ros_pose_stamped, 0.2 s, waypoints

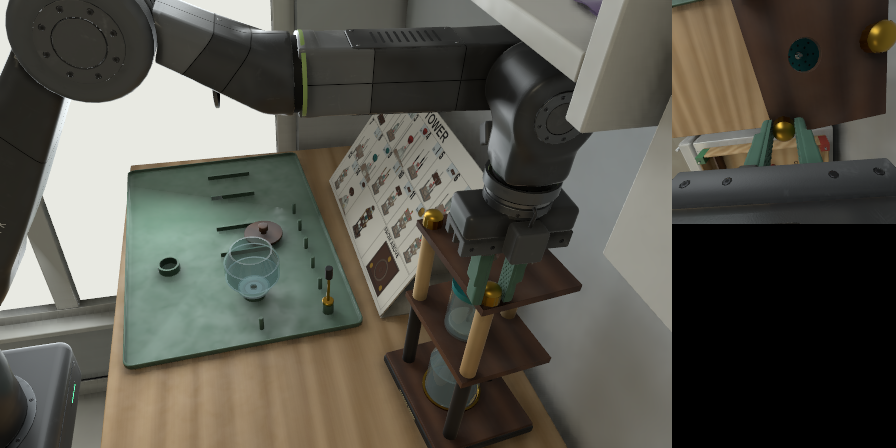R 688 -119 304, 0 0 -100, 100 -5 0, 24. Base. Camera 416 -498 734, 19 76 -62, 97 -22 3
pose: {position: {x: 0.6876, y: -0.1188, z: 0.3041}, orientation: {x: 0.724, y: 0.690, z: -0.002, w: 0.002}}
gripper: {position: 0.0237}
base: {forward: 0.0000, left: 0.0000, turn_left: 0.000}

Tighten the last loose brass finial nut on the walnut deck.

pose: {position: {x: 0.6871, y: -0.1213, z: 0.3042}, orientation: {x: 0.792, y: 0.610, z: 0.002, w: 0.000}}
gripper: {position: 0.0000}
